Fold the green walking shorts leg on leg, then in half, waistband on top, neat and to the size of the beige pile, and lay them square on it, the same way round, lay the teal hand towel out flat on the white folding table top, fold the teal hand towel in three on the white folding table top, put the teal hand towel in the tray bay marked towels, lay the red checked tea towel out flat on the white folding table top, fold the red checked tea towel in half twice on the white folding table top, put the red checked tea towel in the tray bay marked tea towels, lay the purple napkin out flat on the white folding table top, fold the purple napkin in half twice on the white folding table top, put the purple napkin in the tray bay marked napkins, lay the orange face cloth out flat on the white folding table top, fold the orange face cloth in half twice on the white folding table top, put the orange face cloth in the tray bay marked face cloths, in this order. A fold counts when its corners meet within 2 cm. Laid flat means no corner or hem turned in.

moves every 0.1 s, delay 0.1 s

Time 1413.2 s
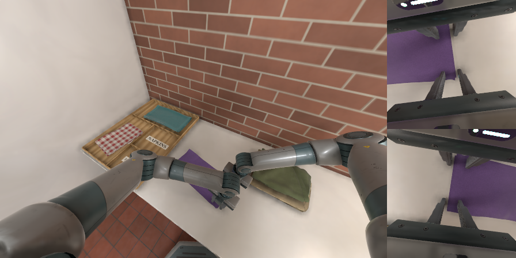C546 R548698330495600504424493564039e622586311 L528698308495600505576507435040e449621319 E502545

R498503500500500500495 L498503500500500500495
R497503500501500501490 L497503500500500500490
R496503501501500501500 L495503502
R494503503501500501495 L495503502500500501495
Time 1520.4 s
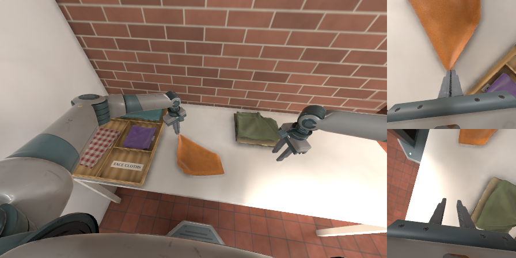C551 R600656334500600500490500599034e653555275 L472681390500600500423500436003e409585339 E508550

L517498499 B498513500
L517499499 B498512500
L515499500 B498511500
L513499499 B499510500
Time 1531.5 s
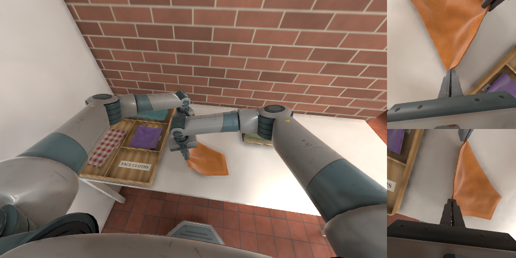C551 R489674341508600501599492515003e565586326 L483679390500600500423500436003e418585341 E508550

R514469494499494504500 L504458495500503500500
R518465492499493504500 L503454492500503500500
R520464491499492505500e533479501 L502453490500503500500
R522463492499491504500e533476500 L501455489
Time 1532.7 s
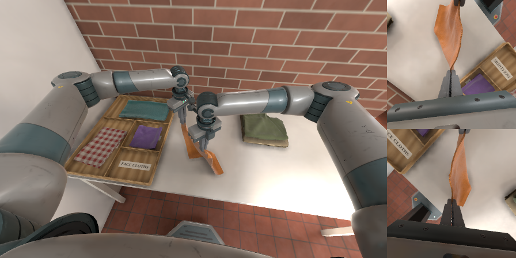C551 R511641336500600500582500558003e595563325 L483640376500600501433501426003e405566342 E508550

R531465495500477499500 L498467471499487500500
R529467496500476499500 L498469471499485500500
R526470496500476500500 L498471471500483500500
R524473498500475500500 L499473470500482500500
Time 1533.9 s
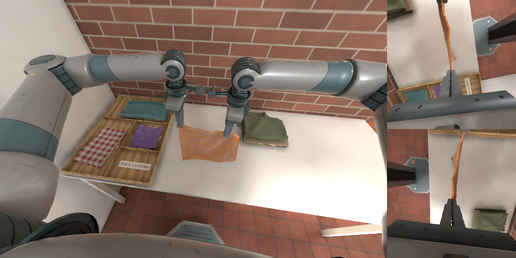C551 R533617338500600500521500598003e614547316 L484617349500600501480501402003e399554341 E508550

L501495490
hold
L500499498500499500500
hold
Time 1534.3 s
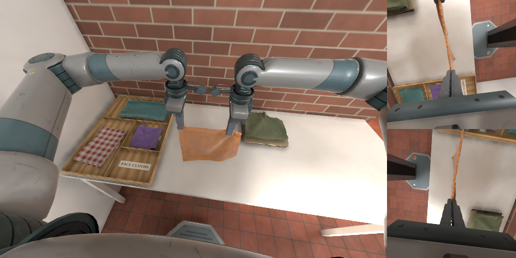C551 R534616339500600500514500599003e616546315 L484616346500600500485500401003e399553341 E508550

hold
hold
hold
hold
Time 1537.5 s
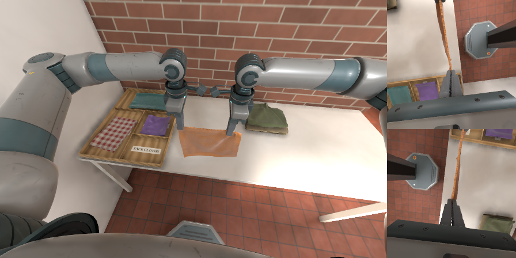C551 R534616339500600500514500599003e617546319 L484615346500600500486500401003e401553345 E508550

B451514500
B461511500
B473507500
B486503501
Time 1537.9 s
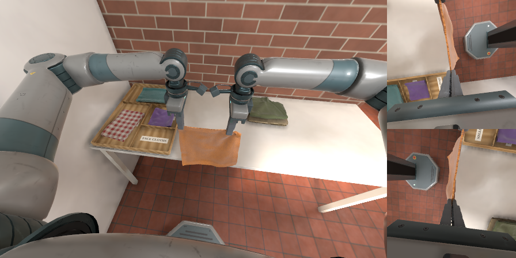C550 R535616340500600500514500599003e617546318 L484616347500600500486500401003e401554344 E508550

hold
hold
hold
hold
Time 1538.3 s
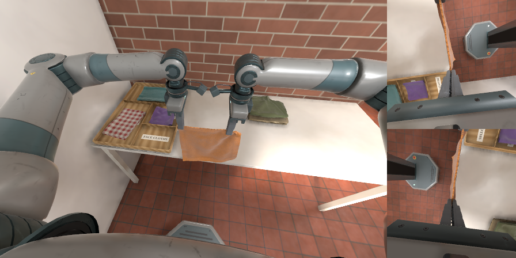C551 R534617339500600499514501599003e615546315 L484616347500600500486500401003e399553341 E508550

hold
hold
hold
hold
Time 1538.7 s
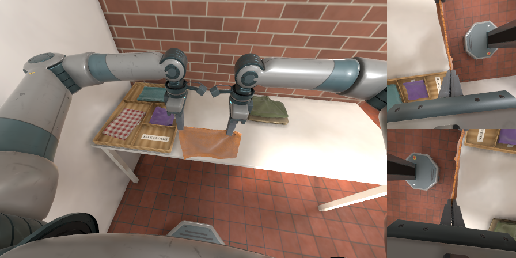C551 R534616339500600500514500599003e616546315 L484616346500600500486500401003e400553342 E508550

hold
L500499499
hold
hold
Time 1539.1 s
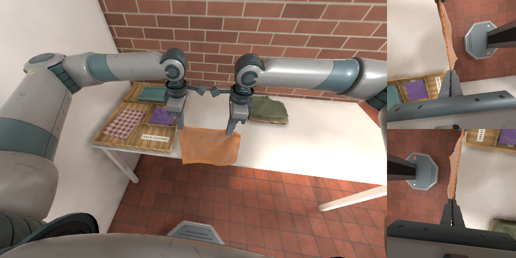C551 R534616339500600500514500599003e616546315 L484616346500600500486500401003e399553341 E508550

hold
R499504493 L500503493
R499510488 L499509487
R499519485 L498517484
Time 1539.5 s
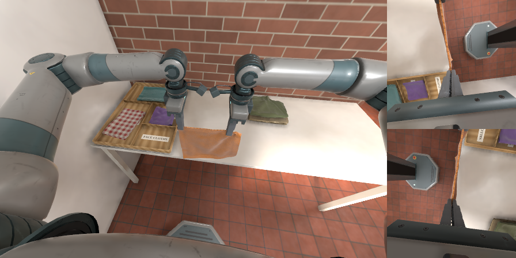C551 R534617338500600500514500599003e616546315 L484616345500600500486500401003e399553341 E508550

R499524485499500500500 L497523485499500500500
R499529489498499500500 L497528490498500500500
R499532494497499501500 L498531495497500501500
R499534497 L499534498
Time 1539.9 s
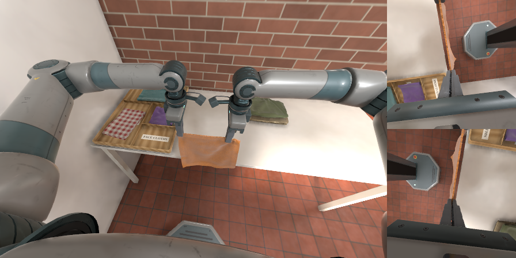C551 R534624335500600499514501599003e616550315 L483623342500600499486499401003e399557341 E508550

R500534499497500501500 L501535499497500500500
R500531499 L501531499497500500500
R499525498498500500500 L500525498
R499517498 L500516498
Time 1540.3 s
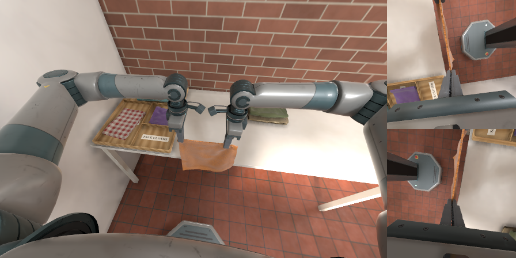C551 R534636334499600495514505599003e615559315 L483635341499600495486495401003e399566340 E508550

hold
hold
hold
hold
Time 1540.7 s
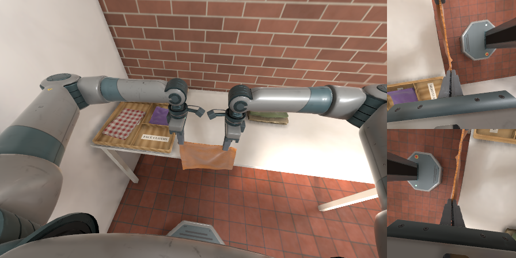C551 R534638334499600495514505599003e615561315 L483637341500600495486495401003e399567340 E508550

hold
hold
hold
L500499499
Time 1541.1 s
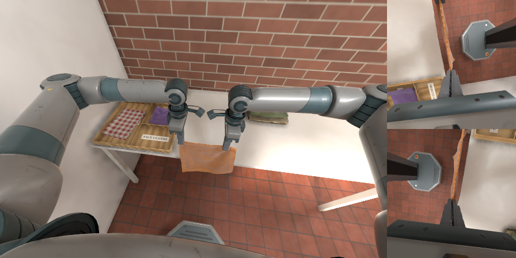C551 R534639334499600495514505599003e615561315 L483637341500600495486495401003e399567340 E508550

hold
hold
hold
hold
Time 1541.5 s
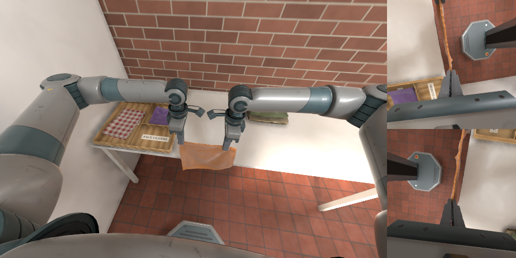C551 R534638334499600495514505599003e615561315 L483637341500600495486495401003e399567340 E508550

R500500500 L500500500
R500503505 L501504504
R501508511499500500500 L503509510499499500500
R503514519 L504515518498499501500
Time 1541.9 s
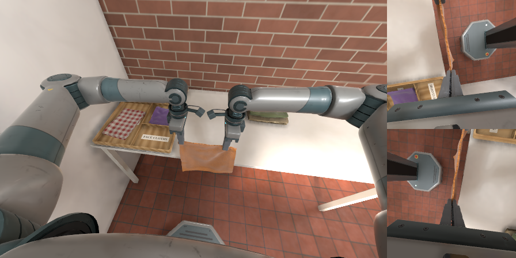C551 R534639335499600495514505599003e615561315 L483638342500600495486495401003e399567340 E508550

R505518524498500501500e493509503 L504520524
R505522527498500501500 L504524527498500500500
R505524527498500501500 L504526528
R505526526 L504527527498500500500
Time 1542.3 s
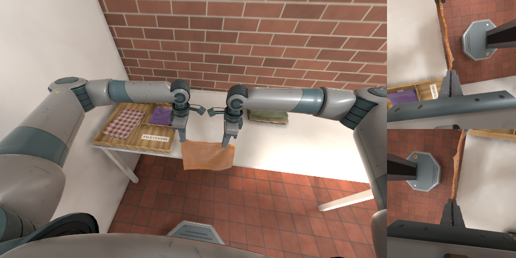C551 R535645342499600492514508599003e613563316 L485644349499600492486492401003e402570340 E508550

R505527526499500500500 L503527527
R504529525498500500500 L503529526
R504531525 L504531525499500500500e517513503
R504531524498500500500 L505532524499500500500
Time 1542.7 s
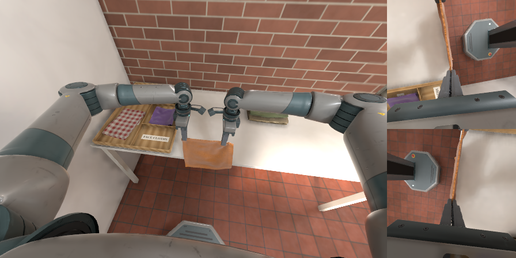C551 R536654351498599489514511598003e610568317 L486653358499599490486490401003e405575341 E508550

R505531523 L505533523498500500500
R504531521499500500500 L504533521498500500500
R503533520499500501500e481518505 L502533519498500500500
R502535518498499501500 L503533518498500500500
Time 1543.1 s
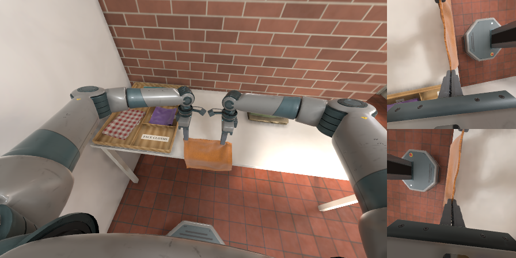C551 R537664358498599487514513598003e606574318 L487664366498599487486487402003e411579341 E508550

R502536516 L503533516
R502532513498500500500 L503529513499500501500
R502525510 L501523510499500501500
L500515506
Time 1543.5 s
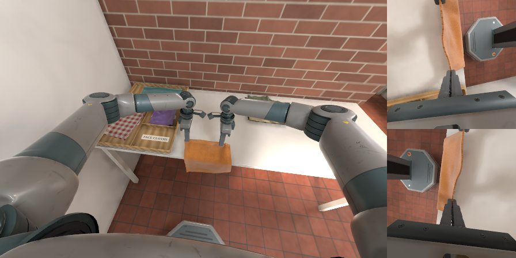C551 R538676364498599484514516598003e599582319 L488675371498599485486485402003e418586341 E508550

R501507502 L500507502
hold
R500500499
hold
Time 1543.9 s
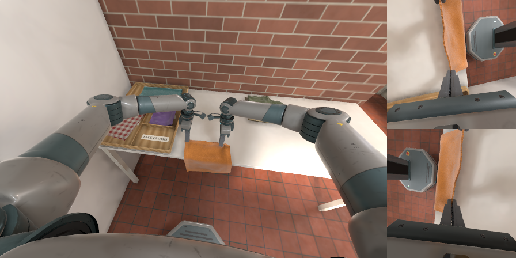C551 R538678365498599485514516598003e598583319 L488677372498599485486485402003e419587341 E508550

hold
hold
hold
B503500500
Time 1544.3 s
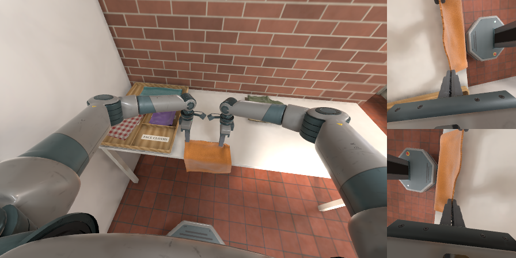C551 R538678365498599485514516598003e598583319 L488677372498599485486485402003e419587341 E508550

B510500500
B520500500
B528500500
B535500500
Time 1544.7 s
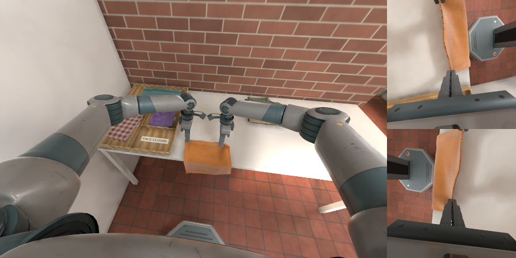C550 R538678366498599485514515598003e598583321 L488677373498599485486485402003e419587342 E508550

B541500500
B545500500
B547500500
B547500500
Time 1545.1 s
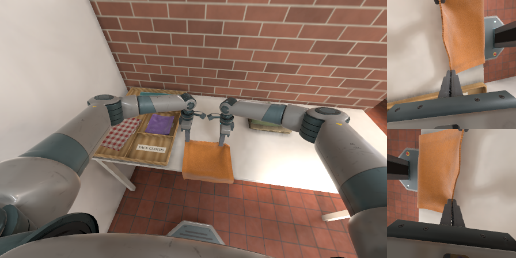C551 R538678365498599485514516598003e598583319 L488678372498599485486484402003e419587341 E508550

B546500500
B543500500
B539500500
B533500500
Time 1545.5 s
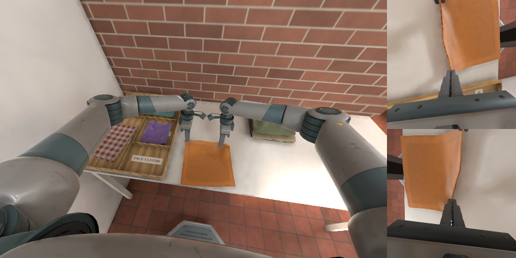C551 R538678364498599484514516598003e598583319 L488678371498599485486484402003e419587340 E508550

B525500500
B516500500
B508499500
hold
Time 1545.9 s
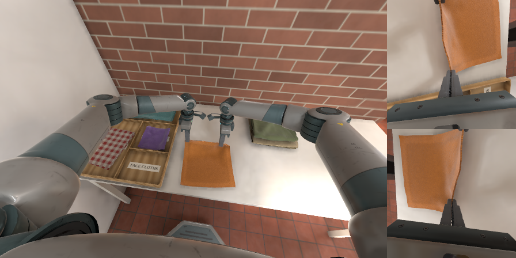C551 R538678364498599484514516598003e598583318 L488677371498599484486484402003e418587340 E508550

hold
hold
hold
hold
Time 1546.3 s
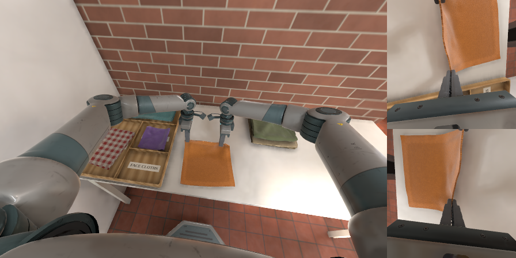C551 R538678365498599485514515598003e598583320 L488677372498599485486485402003e419587341 E508550

hold
hold
hold
hold
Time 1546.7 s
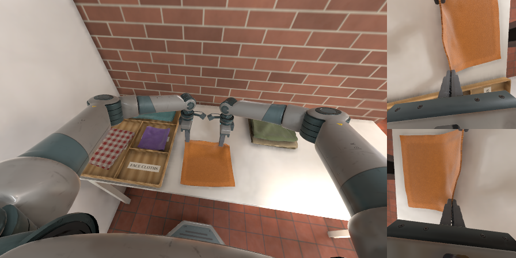C551 R538678365498599485514516598003e598583319 L488677372498599485486485402003e419587341 E508550

hold
R500502502499499500500 L500502501499499500500
R499505506498499500500 L500505503498499500500
R500509510496498501500 L499509505496498500500
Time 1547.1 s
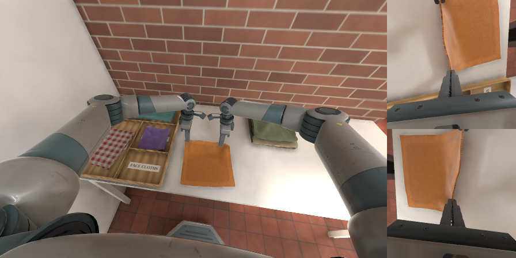C551 R538679365498599484514516598003e598583319 L488678372498599484486484402003e419587341 E508550

R500512513495497501500 L499512508495497501500
R500513514495496501500 L500514509494496501500
R500514515495496500500 L501515510495496501500
R500515515495496500500 L501515510495497501500
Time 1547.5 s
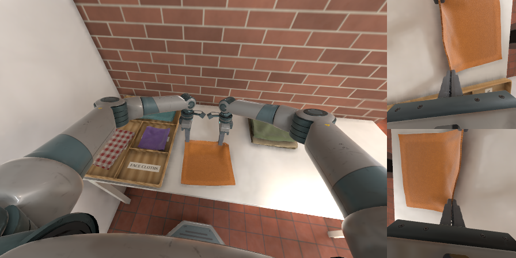C551 R538683370498598478510522597003e589587321 L488682375498597478490478403003e425590340 E508550

R501515514495497500500 L500516509495497500500
R501514513495497500500 L500516509495497500500
R501514512495497500500 L500516509495497500500
R500512510 L501513507496497501500
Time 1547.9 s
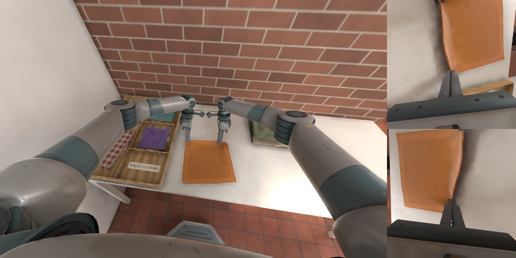C551 R538688375498596472507528596003e576591323 L488688379499596472493472404003e433594340 E508550

R500510507497498500500 L500510506497498501500
R500506503 L500506503
hold
L500500499
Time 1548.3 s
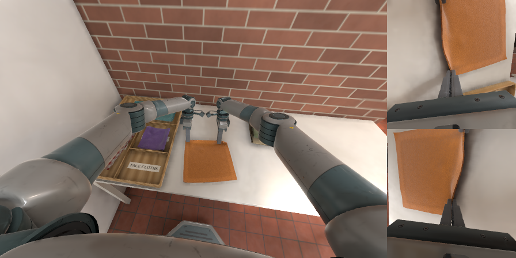C551 R538691377498595469505531595003e568593323 L488691380498595469495469405003e438595339 E508550

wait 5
R500498497
hold
hold
R501498497
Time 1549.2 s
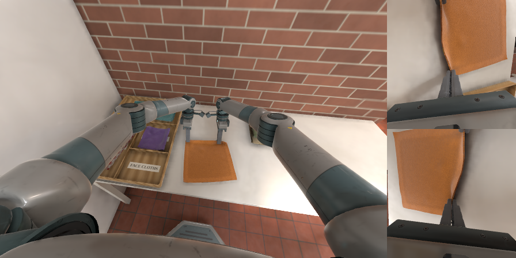C551 R538691377499595469505531595003e567593324 L488691380498595469495469405003e439595339 E508550

hold
hold
R500498497
R500498498500500500514 L500498499500500500514
R500497502 L501497502
